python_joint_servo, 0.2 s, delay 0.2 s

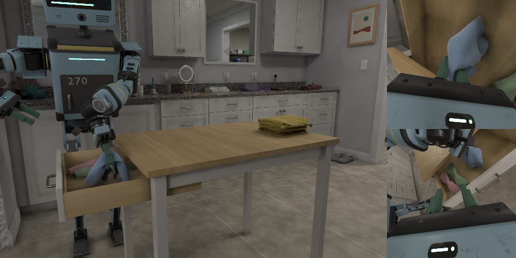R joints 88 65 -74 96 -48 54 -52, 510 -239 890, 10 83 -55, 88 -33 -34, 43. L joints 94 -12 -91 31 -135 62 -31, 679 -6 733, 47 14 -87, -88 1 -47, 16. Torso joints 405. Base. Camera 1630 -150 1017, -87 45 -18, 46 89 -1
right.servo_j([1.533, 1.127, -1.299, 1.672, -0.840, 0.942, -0.912])
right.gripper.move(0.043)
left.servo_j([1.637, -0.213, -1.584, 0.538, -2.358, 1.082, -0.544])
left.gripper.move(0.016)
torso.move(0.405)
base.move(0.000, 0.000, 0.000)

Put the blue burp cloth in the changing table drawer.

right.gripper.move(0.042)
left.servo_j([1.633, -0.195, -1.588, 0.568, -2.362, 1.086, -0.531])
left.gripper.move(0.015)
